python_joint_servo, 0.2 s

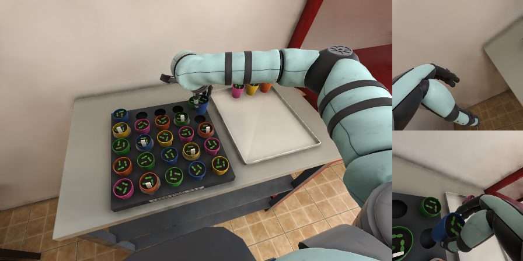R joints 80 49 -76 99 93 -120 155, 539 -191 122, 0 0 -100, 68 -74 0, 43, tips 13 10 104, 18 66 105, 3 66 105. L joints 41 94 -19 128 101 -97 94, 429 350 262, 0 0 -100, -97 -26 0, 68, tips 13 1 105, 18 -80 106, 3 -80 106. Torso joints 290. Base. Head -18 48. Camera 108 -23 551, 58 -21 -79, -31 -95 3
right.servo_j([1.398, 0.857, -1.335, 1.729, 1.625, -2.097, 2.705])
right.gripper.move(0.043)
right.move_thumb(0.013, 0.010, 0.104)
right.move_index(0.018, 0.066, 0.105)
right.move_middle(0.003, 0.066, 0.105)
left.servo_j([0.707, 1.644, -0.327, 2.228, 1.767, -1.700, 1.632])
left.gripper.move(0.068)
left.move_thumb(0.013, 0.001, 0.105)
left.move_index(0.018, -0.080, 0.106)
left.move_middle(0.003, -0.080, 0.106)
torso.move(0.290)
base.move(0.000, 0.000, 0.000)
head.move(-0.312, 0.837)

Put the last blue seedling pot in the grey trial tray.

right.servo_j([1.362, 0.826, -1.348, 1.710, 1.566, -2.064, 2.707])
right.gripper.move(0.028)
right.move_thumb(0.014, 0.028, 0.101)
right.move_index(0.018, 0.055, 0.103)
right.move_middle(0.004, 0.060, 0.103)
left.servo_j([0.706, 1.645, -0.325, 2.229, 1.767, -1.698, 1.632])
left.gripper.move(0.069)
